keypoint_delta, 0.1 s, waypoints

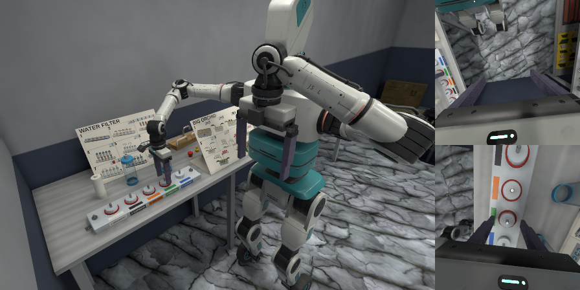R -271 649 880, 0 100 0, -67 0 75, 74. L 106 330 501, 0 100 0, 67 0 -75, 128. Base. Camera 1516, -1 48 88, 100 2 0

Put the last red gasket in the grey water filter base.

R503430496499501501499501500 B500500500
